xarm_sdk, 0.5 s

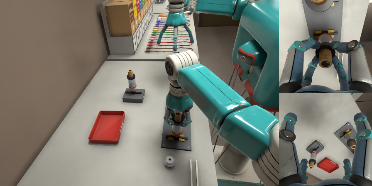R 417 -48 256, 0 0 -100, 0 100 0, 126, tips 0 -73 123, 72 0 123, 0 72 123, -72 0 123. L 403 286 116, 0 0 -100, -78 -63 0, 32, tips 0 22 122, 22 0 122, 0 -23 122, -23 0 122. Base. Camera 425 689 564, 19 -76 -63, -98 -16 -10
right.set_servo_cartesian([416.6, -48.4, 256.4, -180.0, -0.1, 180.0])
right.set_gripper_position(850)
right.move_thumb(0.0, -72.6, 123.2)
right.move_index(72.4, 0.0, 123.3)
right.move_middle(0.0, 72.4, 123.3)
right.move_ring(-72.4, 0.0, 123.3)
left.set_servo_cartesian([402.6, 285.7, 116.4, 179.8, -0.1, -50.9])
left.set_gripper_position(214)
left.move_thumb(0.0, 21.7, 121.9)
left.move_index(22.2, 0.0, 121.6)
left.move_middle(0.0, -23.5, 122.0)
left.move_ring(-23.1, 0.0, 121.9)
base.move(0.0, 0.0, 0.0)

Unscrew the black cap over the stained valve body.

right.set_servo_cartesian([416.3, -48.4, 256.6, -180.0, -0.1, 180.0])
left.set_servo_cartesian([402.3, 286.4, 116.5, 179.8, 0.0, -40.3])
left.set_gripper_position(109)
left.move_thumb(0.0, -0.7, 109.6)
left.move_index(-7.1, 0.0, 103.4)
left.move_middle(0.0, 8.7, 101.9)
left.move_ring(8.1, 0.0, 102.7)
base.move(0.3, 0.0, 0.0)
